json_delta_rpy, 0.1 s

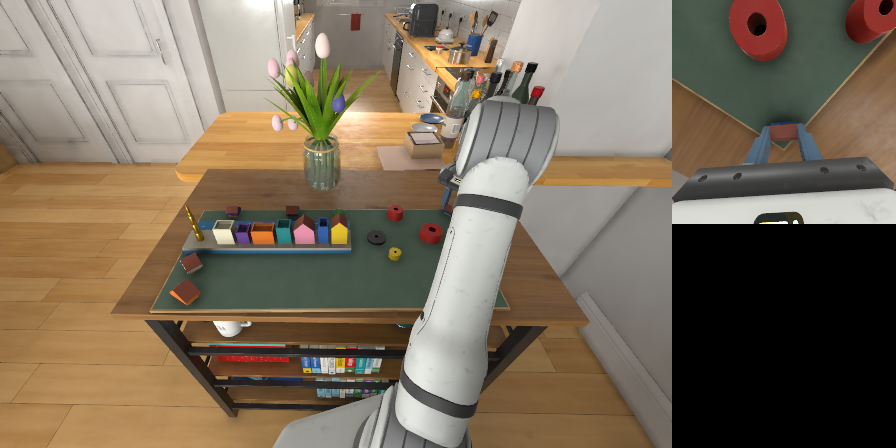R 543 -370 32, 0 0 -100, 89 46 0, 35. Base. Head -15 42. Camera 4 128 553, 72 -19 -67, -26 -97 0

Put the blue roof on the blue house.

{"arm": {"position": {"x": 0.0, "y": -0.1, "z": 9.0}, "grip": 0.23}}
